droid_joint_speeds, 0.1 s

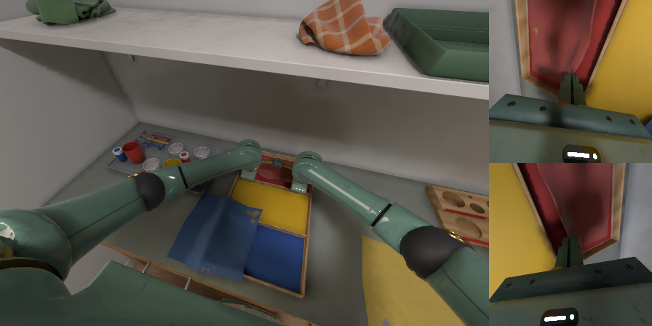R joints 58 9 -74 66 54 -81 -7, 581 -50 34, 43 0 -90, 90 0 43, 2. L joints 49 18 -61 75 51 -84 -17, 580 123 35, 43 0 -90, -90 0 -43, 2. Torso joints 381. Base. Head 17 49. Camera 126 23 615, 63 19 -75, 29 -96 0

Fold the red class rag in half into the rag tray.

[-0.02, 0.00, 0.00, 0.03, 0.01, -0.05, 0.03, 1.00, -0.03, 0.02, -0.01, 0.03, -0.03, 0.01, 0.02, 1.00, 0.000, 0.000, 0.000, 0.00, 0.00, 0.00]
